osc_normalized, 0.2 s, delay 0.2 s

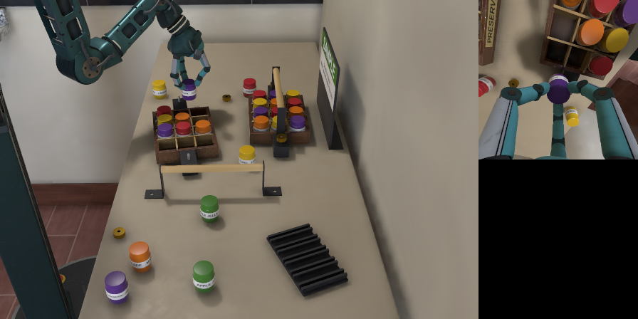R 414 94 952, 0 1 -100, -87 49 0, 31, tips 0 -24 152, 22 13 152, -20 11 151. Base. Camera -4 -1166 1632, 34 74 -59, 91 -42 -1

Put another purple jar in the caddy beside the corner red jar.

[-0.081, -0.089, -0.007, 0.000, 0.000, 0.000, 0.78, 0.000, 0.000, 0.000, 0.000, 0.000, 0.000, 0.000, 0.000, 0.000, 0.000, 0.000, 0.000]
